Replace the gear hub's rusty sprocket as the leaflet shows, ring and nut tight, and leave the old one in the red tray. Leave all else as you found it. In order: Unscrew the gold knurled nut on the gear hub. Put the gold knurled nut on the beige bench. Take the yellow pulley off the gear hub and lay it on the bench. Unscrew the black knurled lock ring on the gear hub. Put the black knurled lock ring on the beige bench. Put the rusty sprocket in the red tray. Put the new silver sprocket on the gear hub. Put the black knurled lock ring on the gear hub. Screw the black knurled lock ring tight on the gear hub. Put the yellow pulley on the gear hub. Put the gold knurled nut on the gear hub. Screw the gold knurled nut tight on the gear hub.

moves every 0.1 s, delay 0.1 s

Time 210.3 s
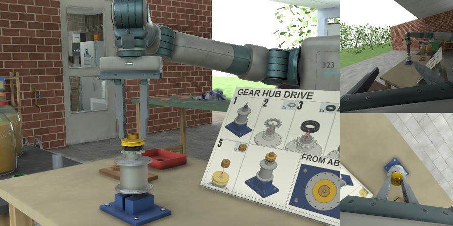C507 R477540462500600500400500493037e489483546 L633508382403510520520496598128e718556430

R500499501500436500500
R500499501500436500500
R500499501500435500500
R500499502500435500500
R500499502500435500500
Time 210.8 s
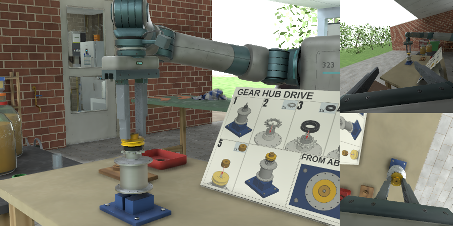C507 R477540462500600500450500413037e489485546 L633508382403510520520496598128e718556430

R500499501500435500500
R500499501500435500500
R501499501500435500500e501502497
R501499501500435500500
R501500502500439500500
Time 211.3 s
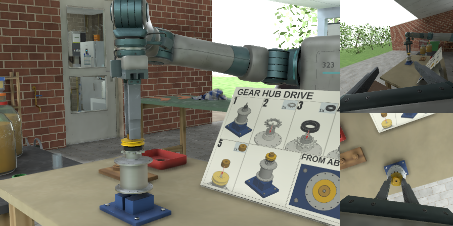C507 R477540462500600500545500411037e489486546 L633508382403510520520496598128e718555430

R500500501500457500500
R500500501
R500499501500493500500
hold
hold
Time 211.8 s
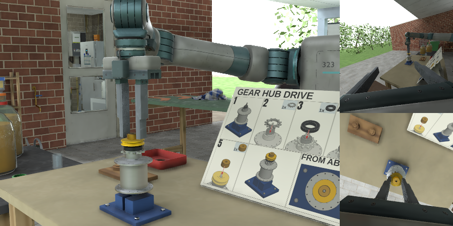C507 R477540462500600500581500442037e489487545 L633508382403510520520496598128e718555430

R501499501500500500464
hold
hold
hold
R501499501500504500500
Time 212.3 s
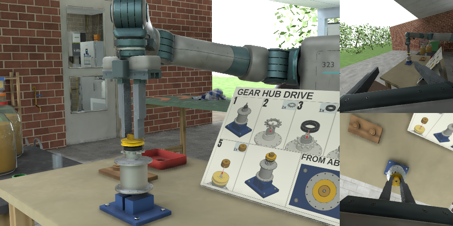C507 R477540462500600500581500442025e489487545 L633508382403510520520496598128e718555430

R501499501500522500500
R501499501500543500500
R501500501500557500500e502496497
R501500501500563500500
R501500501500564500500
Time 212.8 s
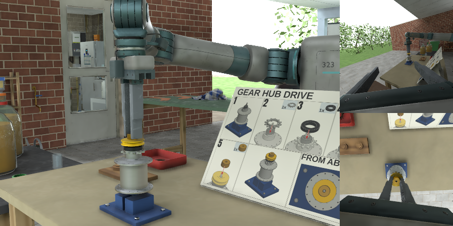C507 R477540462500600500534500406025e489485546 L633508382403510520520496598128e718556430

R500500501500565500500
R501500502500565500500
R501500502500565500500
R501500502500564500500
R501500502500564500500
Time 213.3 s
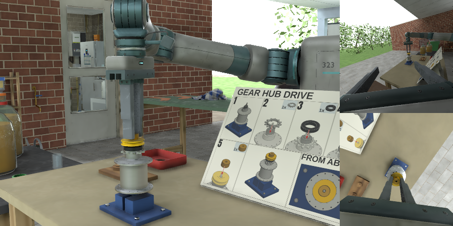C507 R477540462500600500449500414025e489485546 L633508382403510520520496598128e718556430

R501500502500565500500e502495497
R501500502500565500500
R501500502500565500500
R501500502500565500500
R501500502500565500500
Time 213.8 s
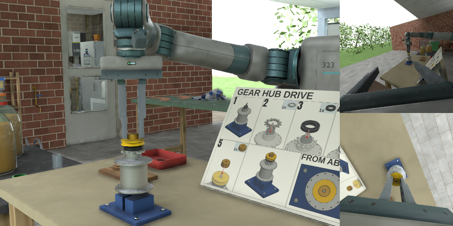C507 R477540462500600500400500495025e489483546 L633508382403510520520496598128e718556430

R501500502500564500500
R501500502500564500500
R502500502500565500500
R502500502500565500500
R502500502500565500500e502495498
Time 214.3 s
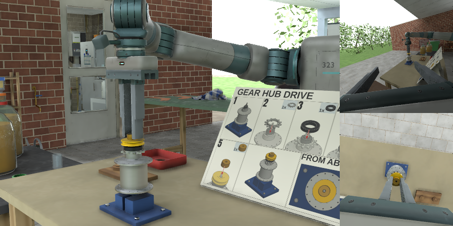C507 R477540462500600500449500586025e489482546 L633508382403510520520496598128e718556430

R502500502500564499500
R502500502500564499500
R502500502500565499500
R502500502500565500500
R502500501500565500500
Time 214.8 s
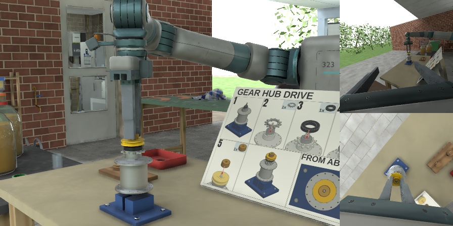C507 R477540462500600500543500590025e490480546 L633508382403510520520496598128e718555430

R502500501500561500500
R502500501500544500500
R502500501500524500515
R502500501500509500511
R501500501
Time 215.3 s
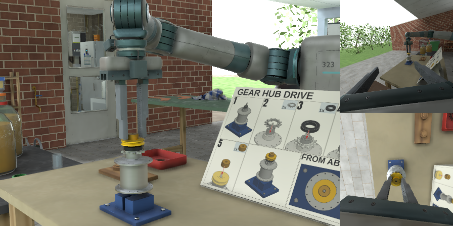C507 R478540462500600500586500550040e490479546 L633508382403510520520496598128e718555430

hold
R500499502499496500500
R500499501499478500500e501500497
R500499501500457500500
R500499501500442500500
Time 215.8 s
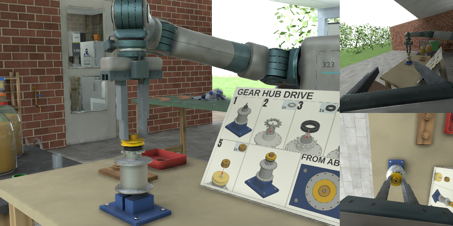C507 R478540462500600500579500562036e490479547 L633508382403510520520496598128e718555430

R500498501500437500500
R500499502500435500500
R500499502500435500500
R500499501500435500500
R501499501500435500500e501502496
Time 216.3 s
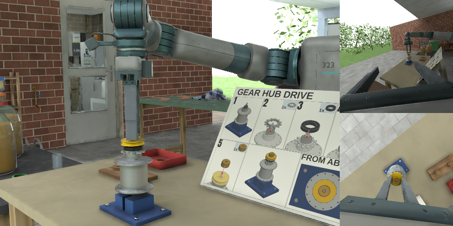C507 R477540462500600500485500599036e490482546 L633508382403510520520496598128e718556430

R501498501500435500500
R501499501499435500500
R500499501499435500500
R499499501500435500500
R500499501500435500500
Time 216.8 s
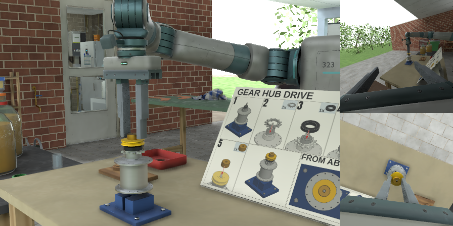C507 R477540462500600500413500550036e489482546 L633508382403510520520496598128e718556430

R500499501500436500500
R500499502500436500500
R500499502500435500500
R500500502500435500500e501502497
R500500501500435500500
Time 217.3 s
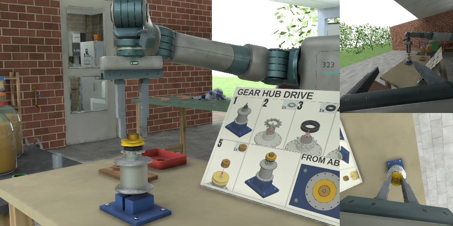C507 R477540462500600500415500447036e489485546 L633508382403510520520496598128e718556430

R500499501500435500500
R500499501500435500500
R501499501500435500500
R501500501500435500500
R501500501500435500500
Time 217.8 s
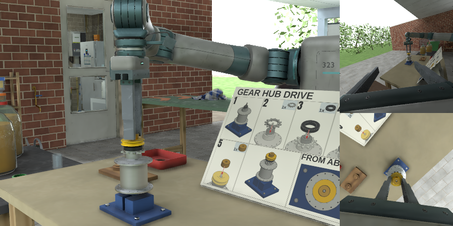C507 R477540462500600500498500400036e489486546 L633508382403510520520496598128e718556430

R500499501500435500500
R500499502500436500500e501500497
R500499502500439500500
R500499502500457500500
hold
